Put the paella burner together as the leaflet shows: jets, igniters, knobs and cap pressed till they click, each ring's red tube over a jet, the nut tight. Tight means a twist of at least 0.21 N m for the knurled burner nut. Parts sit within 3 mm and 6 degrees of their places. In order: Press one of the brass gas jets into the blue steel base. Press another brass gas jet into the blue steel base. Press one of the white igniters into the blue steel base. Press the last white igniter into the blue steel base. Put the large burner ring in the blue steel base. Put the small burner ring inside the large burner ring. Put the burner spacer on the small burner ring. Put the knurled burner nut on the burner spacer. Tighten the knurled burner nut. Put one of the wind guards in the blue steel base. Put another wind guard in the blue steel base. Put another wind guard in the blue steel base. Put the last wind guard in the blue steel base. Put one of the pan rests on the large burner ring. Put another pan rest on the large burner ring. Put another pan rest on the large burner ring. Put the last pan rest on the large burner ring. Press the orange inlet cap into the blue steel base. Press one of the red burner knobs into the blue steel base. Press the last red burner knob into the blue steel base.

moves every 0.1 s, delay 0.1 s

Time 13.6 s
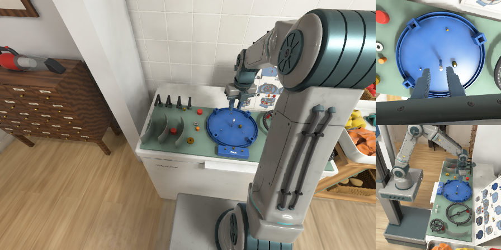C551 R548630382501600501597499525025e545528304

R445497525500470500500
R445497526500471500500
R445497525500471500500
R445497525500471500500
R445497525500471500500
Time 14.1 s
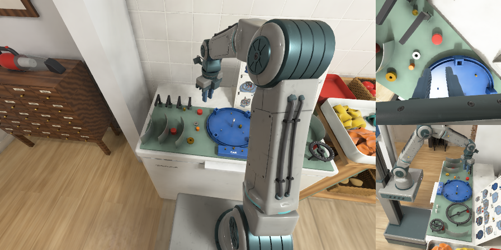C551 R521629394501600500572499569024e540534314

R445499525500471501500
R448503524500472501500
R457509520500475500500
R472518512500480500500
R486520506501486501500
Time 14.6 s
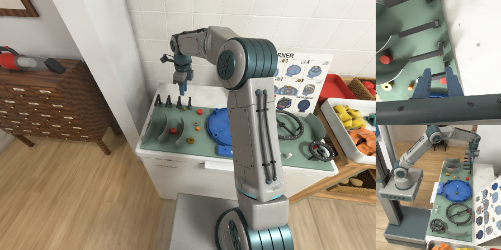C551 R494631406500600500529500596024e530546328

R496511502
hold
R500499500500500500500
hold
hold
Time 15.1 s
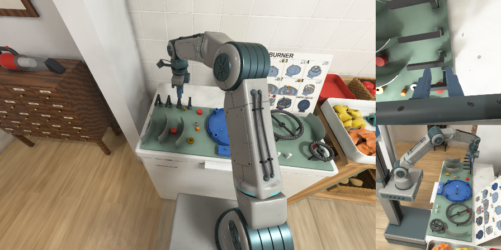C551 R492635407500600500521500598024e529550332

R505505498500499500500
R510509497500498500500
R512511498500498500500
R510512498500498500500
R506519498
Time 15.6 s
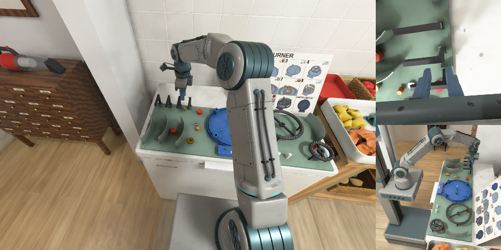C551 R496640406500600500518500598024e531549332

R502524499
R501527500
R500527500
R500527499
R500525499
